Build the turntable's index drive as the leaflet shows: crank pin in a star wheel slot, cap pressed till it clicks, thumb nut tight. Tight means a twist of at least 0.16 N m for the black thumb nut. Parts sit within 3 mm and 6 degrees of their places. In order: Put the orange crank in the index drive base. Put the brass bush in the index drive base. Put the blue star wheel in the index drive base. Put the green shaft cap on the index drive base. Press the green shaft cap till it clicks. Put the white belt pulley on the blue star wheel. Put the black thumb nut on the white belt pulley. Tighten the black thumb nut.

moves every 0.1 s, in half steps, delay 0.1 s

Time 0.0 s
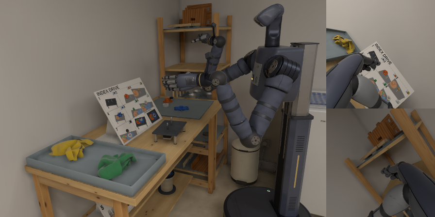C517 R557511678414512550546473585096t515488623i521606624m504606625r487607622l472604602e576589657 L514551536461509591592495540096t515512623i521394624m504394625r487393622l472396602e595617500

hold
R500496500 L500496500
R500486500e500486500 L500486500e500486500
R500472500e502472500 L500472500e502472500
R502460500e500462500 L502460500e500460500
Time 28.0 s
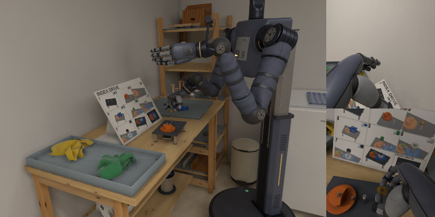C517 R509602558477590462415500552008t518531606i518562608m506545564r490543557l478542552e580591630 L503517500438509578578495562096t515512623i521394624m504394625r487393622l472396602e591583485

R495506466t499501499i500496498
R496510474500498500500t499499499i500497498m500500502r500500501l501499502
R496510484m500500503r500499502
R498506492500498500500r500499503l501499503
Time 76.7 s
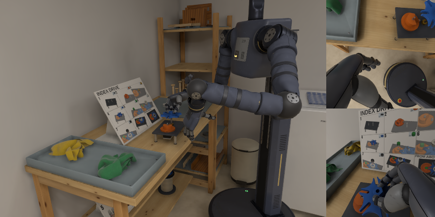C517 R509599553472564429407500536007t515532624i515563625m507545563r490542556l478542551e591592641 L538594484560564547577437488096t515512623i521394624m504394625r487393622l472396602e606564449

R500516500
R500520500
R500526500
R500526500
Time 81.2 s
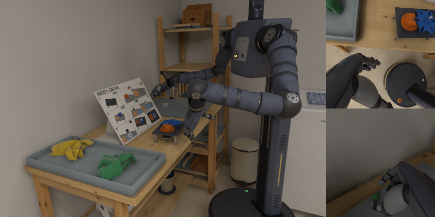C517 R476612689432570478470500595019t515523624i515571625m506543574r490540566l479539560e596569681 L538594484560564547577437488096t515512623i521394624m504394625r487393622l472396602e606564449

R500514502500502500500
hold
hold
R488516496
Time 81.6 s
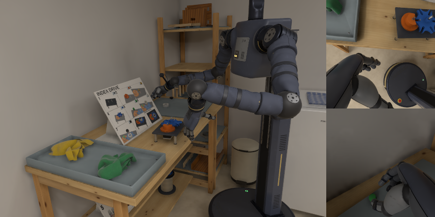C517 R476615690432570480472500596019t515523624i515571625m506543574r490540566l479539560e596571679 L538594484560564547577437488096t515512623i521394624m504394625r487393622l472396602e606564449

R476532491
R474536491e471514479
R480532494
R488526496
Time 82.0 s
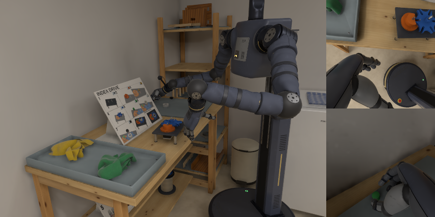C517 R472621689432570480472501596019t515523624i515571625m506543574r490540566l479539560e591574676 L538594484560564547577437488096t515512623i521394624m504394625r487393622l472396602e606564449

R496520496
R498510500
R500504500
hold
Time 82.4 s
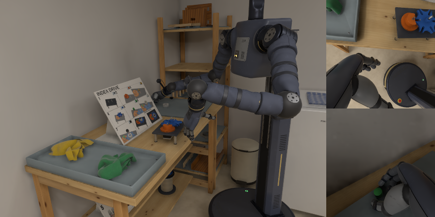C517 R470625688432570480472500596019t515523624i515571625m506543574r490540566l479539560e589576673 L538594484560564547577437488096t515512623i521394624m504394625r487393622l472396602e606564449

R500500500
Rt500504500i499496500
hold
Rt500504500i500495500
Rt500504500i500495500
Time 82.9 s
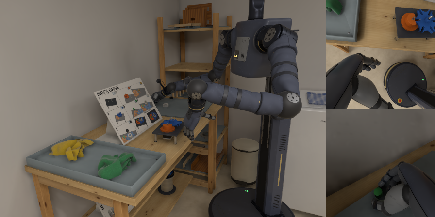C517 R470625688432570480472500596015t515526624i515569625m506543574r490540566l479539560e589576673 L538594484560564547577437488096t515512623i521394624m504394625r487393622l472396602e606564449

Ri500495500
Rt500504500i500495500
Rt500504500i501494500
Ri501494500
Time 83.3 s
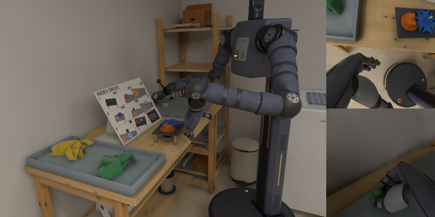C517 R470625688432570480472500596008t515530624i515563626m506543574r490540566l479539560e589576673 L538594484560564547577437488096t515512623i521394624m504394625r487393622l472396602e606564449

Ri501495498
Rt501508497i501491496m500500497r500501498l500500498
R500498500t502513495i502488495r500500497
R500482500i501490497m500500497l501500497
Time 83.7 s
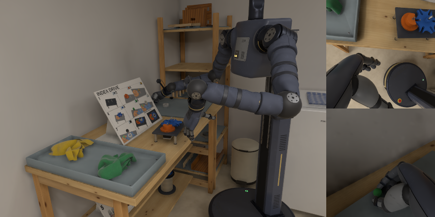C517 R470625688432570480472500596007t515530625i516560625m506544574r490540565l479539559e589576673 L538594484560564547577437488096t515512623i521394624m504394625r487393622l472396602e606564449

R502466498502498500500t501513496m500500497r500500497
R512458486502494500500t501511498i501491498m500500497r500500497l501500498
R523458471500490500500t500506499i501494498m500500497l500500498
R533460449498486502500t501504499i501495498m500500497r499500497l500500498e537480529
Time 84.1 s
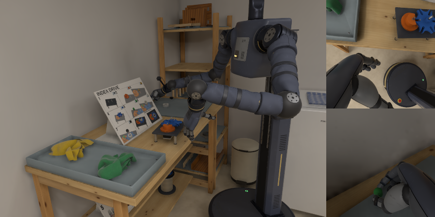C517 R471619687432570479470500595006t515532624i515561625m506544570r491540562l480539556e591574676 L538594484560564547577437488096t515512623i521394624m504394625r487393622l472396602e606564449

R540464431498482504500t501506498i501494498m500500497l500500498
R544472417498478506500t501508498i501492498m500500497r500501498l500501498
R544476407496476508500t501509498i501491498m500500497r500501498l500501498
R542480403494474508500t501510497i501490497e544496501
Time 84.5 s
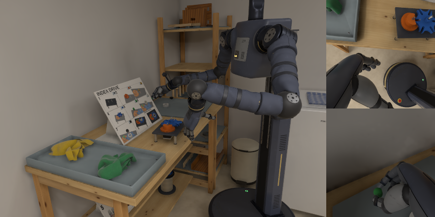C517 R480611672434569470458500591006t515531624i516561625m506544566r490540559l479540553e601571680 L538594484560564547577437488096t515512623i521394624m504394625r487393622l472396602e606564449

R540484403494474508500t501512497i502489497m500501498r500501498l500501498e536496501
R538486403494474508500i502488496e532500497
R535488399494472508500r500501499e526504493
R533488399494472508500t501510497i501490497r499502499e516504494
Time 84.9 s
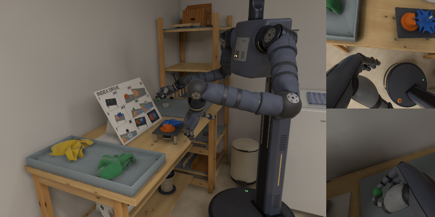C517 R489607650437563455442500581006t515531624i516561625m506545563r490541556l478541551e609571679 L538594484560564547577437488096t515512623i521394624m504394625r487393622l472396602e606564449

R531488399494472506500t501509498i501492498e508502496
R527488397496472504500t501508498i501493498e496502498
R525488397496472504500t501505499i501495499m500500501r500500501l500500501
R521488396498470502500i501494498
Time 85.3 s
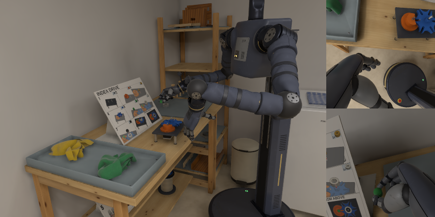C517 R496604627446559440426500567007t515531624i515561626m506545563r490543556l478542551e611572678 L538594484560564547577437488096t515512623i521394624m504394625r487393622l472396602e606564449

R519490394500470498500t501507498i501493498
R517490394504472498500t501506498i501494498m500499501r500500501e450506497
R515490394506472498500t501507498i501493498e442508493
R513490394506472496500t501509498i501492498
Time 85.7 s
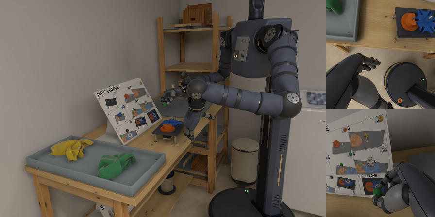C517 R501602603460559430413500550007t515531624i516561625m506545564r490543557l478542552e604575676 L538594484560564547577437488096t515512623i521394624m504394625r487393622l472396602e606564449

R511490392508472494500t501510497i501491497m500501499r500500499
R509490392510472496500t501511497i502489496l500500499
R505492390510472496500t501512497i502488496
R501492390508474496500m500500499r500501499e425520442
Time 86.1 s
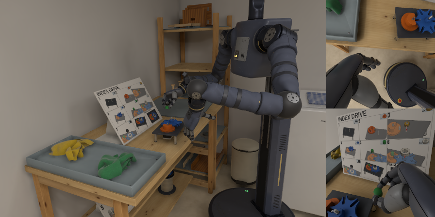C517 R504600579476564427405500531006t516531624i516561625m507545564r490543557l478541552e589579669 L538594484560564547577437488096t515512623i521394624m504394625r487393622l472396602e606564449

R499494392508476498500e428516436
R496496402508478498500e436514436
R496498412506482498500e446510439
R496500426504486500500
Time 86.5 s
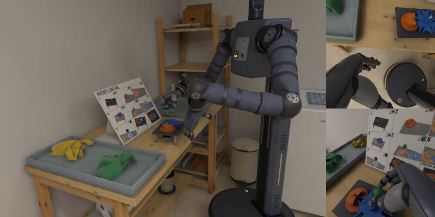C517 R504599556491569428401500513006t515531624i516561625m507545563r490543556l478542551e574583655 L538594484560564547577437488096t515512623i521394624m504394625r487393622l472396602e606564449

R493502442502488500500
R493504456500490500500t501510497i501490497
R495506464500492500500t501506498i501494498
R495508474500496500500t501505499i501495499m500500501r500499501l501500501
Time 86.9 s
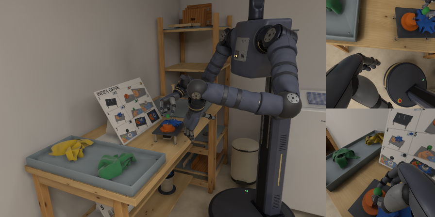C517 R503600542498571429400500503006t515531624i516561625m507545563r490543556l478542551e567584645 L538594484560564547577437488096t515512623i521394624m504394625r487393622l472396602e606564449

R496510482500496500500m500500502
R498506492t500505499m500499502r500499502l501499502
R500502498m500499502
hold
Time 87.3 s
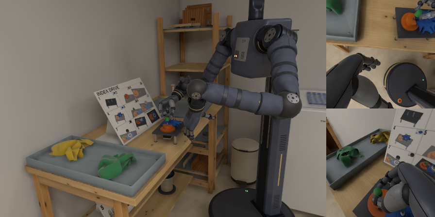C517 R502602537501571429400500500007t516531624i516562626m507545564r490542557l478541552e565584642 L538594484560564547577437488096t515512623i521394624m504394625r487393622l472396602e606564449

hold
R500506500500500494500
R500514500500500488500
R498516500500500490500
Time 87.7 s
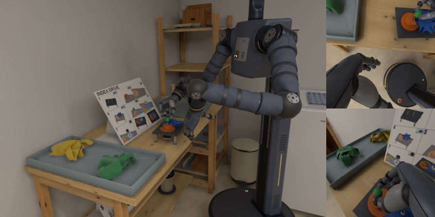C517 R502603537502571429400502500006t515531624i516562626m507544565r490542558l478540553e565584641 L538594484560564547577437488096t515512623i521394624m504394625r487393622l472396602e606564449

R498514502
R500510502
R502510502
R502510500
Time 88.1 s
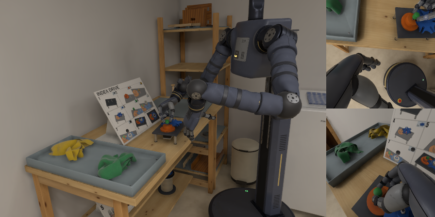C517 R502605538505571429400507500006t515531624i516561626m507544565r490542558l478540553e564584641 L538594484560564547577437488096t515512623i521394624m504394625r487393622l472396602e606564449

R500508500
hold
hold
R500500500
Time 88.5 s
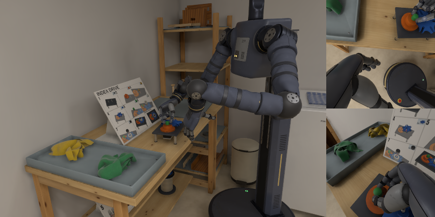C517 R502607538505571430400507500006t515531624i516561626m507544565r490542558l478540553e565584641 L538594484560564547577437488096t515512623i521394624m504394625r487393622l472396602e606564449

hold
Rt501507498i500493498m500500501r500500501
R500500500t502512496i502488496
R500502500t502516495i502484495m500501499r500500499l500501499
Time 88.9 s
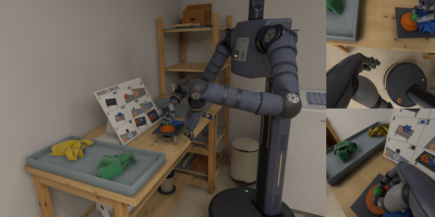C517 R502607537505571430400506500006t515531624i516561626m507544566r490542558l478540553e565584641 L538594484560564547577437488096t515512623i521394624m504394625r487393622l472396602e606564449

Ri503484494m500501498r500501498
R500504502t501516495m500501498l500501498
R500508502m500500498r500501498
R500512500
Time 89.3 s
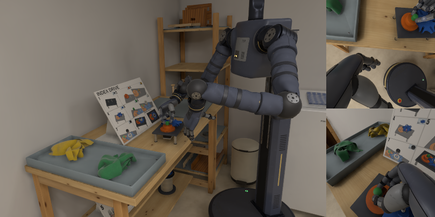C517 R502608537505571429400506500006t516532624i516560625m507545564r490543557l478541552e565584641 L538594484560564547577437488096t515512623i521394624m504394625r487393622l472396602e606564449

R500514500t502520493i503482493m500500499
R502518502t502524491i503479491
R502518500t502527489i503476489
Rt502530487i504473487
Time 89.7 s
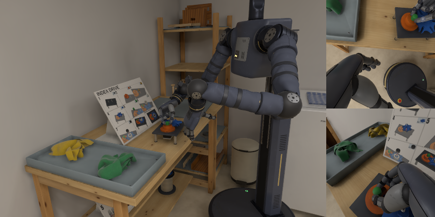C517 R502608538504570429400506500005t517532624i517560625m507545563r490543556l478542551e566585641 L538594484560564547577437488096t515512623i521394624m504394625r487393622l472396602e606564449

R502510502t503533485i505470485e496498502
R502502500t503534484i505469484e494496504
R500500500
R500496500
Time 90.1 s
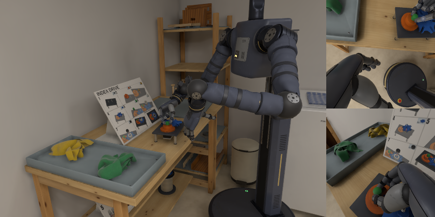C517 R502608537504570429400506500004t517533624i516559625m507545563r490543556l478542551e565584641 L538594484560564547577437488096t515512623i521394624m504394625r487393622l472396602e606564449

R502496502
hold
hold
R500500500t503526490i505475489
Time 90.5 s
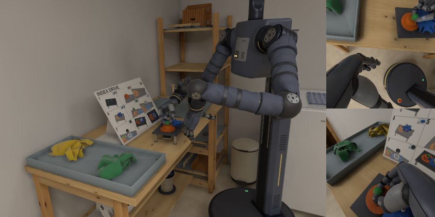C517 R502608537505571430400506500004t516533624i516560625m507545563r490543556l478542551e565584641 L538594484560564548577437488096t515512623i521394624m504394625r487393622l472396602e606564449

Rt501509497i502491497
R500498502t500499500i500501500
R500492502t500498500i500502500
R500484500t500497500i500503500
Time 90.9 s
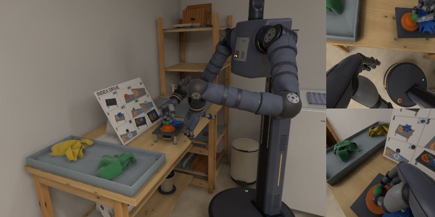C517 R502608538505571429400507500006t516532624i516561625m507545563r490543556l478542551e565584641 L538594484560564547577437488096t515512623i521394624m504394625r487393622l472396602e606564449

R500480500502500500500t500497500i500503500
R500482498512500502500t500495500i500505500m500499505r500498503l500498504
R500486496522500503500i499504500m500499506r500499503l500499503
R500488494528500505500t499497500m499500507r500498506l501498506
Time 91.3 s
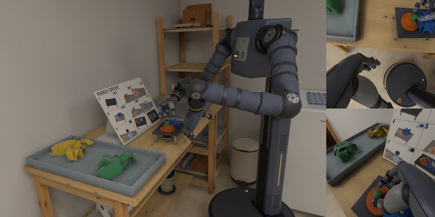C517 R502604538504573432400506500012t516528624i516565625m507544564r490543557l478541552e563583640 L538594484560564547577437488096t515512623i521394624m504394625r487393622l472396602e606564449

R500490496530498505500m500500503
R500490496528498503500m500500502l500500503
R500490496528500505500m500500502r500500502l500500502
R500490494530500505500r500500502e467482467
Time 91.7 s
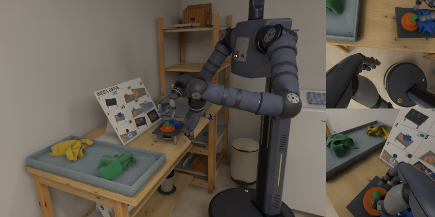C517 R502602537502586449400503500016t515525624i515568625m507544570r490541563l479539557e557581634 L538594484560564547577437488096t515512623i521394624m504394625r487393622l472396602e606564449

R502490494528498503500m500500502
R500494496516498502500m500500502r500500502l501500501
R500498500m500500502
Rm500500502l500500501
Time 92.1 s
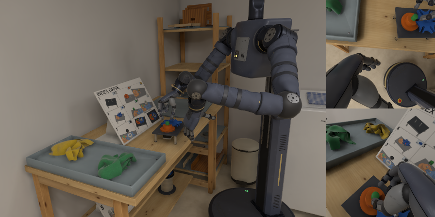C517 R502601537500594465400500500016t515525624i515568625m507543572r490541565l479539559e551578628 L538594484560564547577437488096t515512623i521394624m504394625r487393622l472396602e606564449

R500500502500500500500
R500500500t500503500i500496500
hold
Rt500503500i500495500
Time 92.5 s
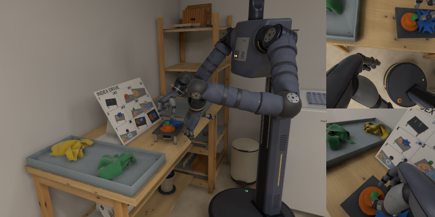C517 R502601537500594466400500500015t515525624i515568625m507543574r490541566l478539560e551578628 L538594484560564547577437488096t515512623i521394624m504394625r487393622l472396602e606564449

Rt500503500i500495500
Ri501495500
Rt500503500i501495500
Rt500503500i501495500
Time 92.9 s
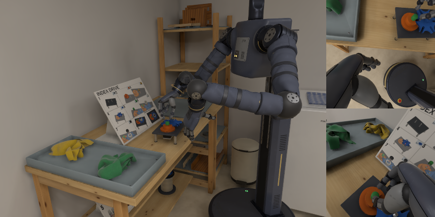C517 R502601537500594466400500500008t515529624i515561625m507543574r490541566l478539560e551578628 L538594484560564547577437488096t515512623i521394624m504394625r487393622l472396602e606564449

Ri500495500
Rt500503500i500495500
Rt500503501i501495500
Rt500503501i501495500
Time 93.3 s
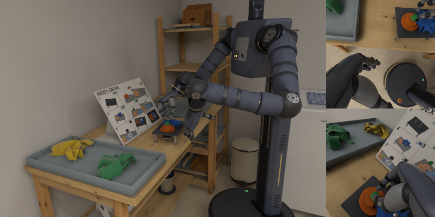C517 R502601537500594466400500500002t515532624i516555626m507543574r490541566l478539560e551578628 L538594484560564547577437488096t515512623i521394624m504394625r487393622l472396602e606564449

Rt500504500
Rt500506500
Rt500506500
Rt500505500
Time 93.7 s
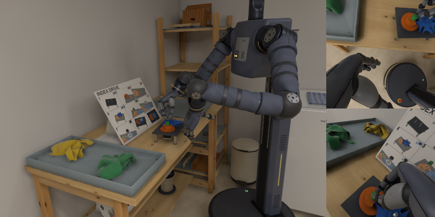C517 R502601537500594466400500500000t515537625i517551626m507543574r490541566l478539560e551578628 L538594484560564547577437488096t515512623i521394624m504394625r487393622l472396602e606564449

R500508500t500505498i500495498
R500514500t500507497i501492497m500500497r500500497l501500497
R502514500t500505498i501494498
R500512500m500500497r500500497
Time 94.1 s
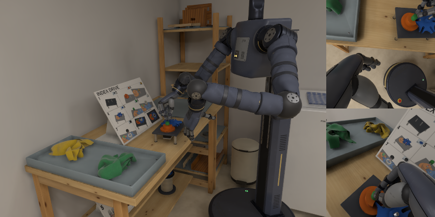C517 R502602537500594466400500500000t515540624i517551625m507543573r490541565l479539559e552578628 L538594484560564547577437488096t515512623i521394624m504394625r487393622l472396602e606564449

R500512500m500500497r500500497l500501498
R500512500
R500518502t501508498i501491497r499500499
R500522500r499500501
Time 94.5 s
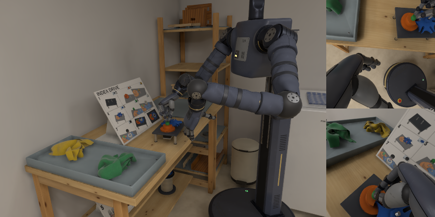C517 R502604537499594465400499500000t515539624i517551625m507544569r490541561l479540556e553579628 L538594484560564547577437488096t515512623i521394624m504394625r487393622l472396602e606564449

R500522500m500500501l500500501
Rr500500501
R498512500
R500504500
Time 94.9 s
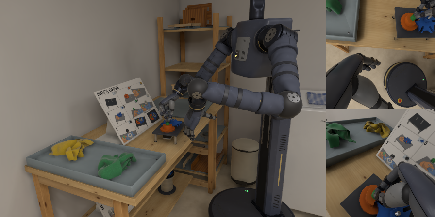C517 R502604537499594465400499500000t515540624i517550625m507543570r490541562l478540556e553579629 L539594484560564547577437488096t515512623i521394624m504394625r487393622l472396602e606564449

R500492498
R500482498t501507498i501495498m500500501r500500501
R500482500t501507498l501499501
R502492502t500505499i500499500m500500502r500500502
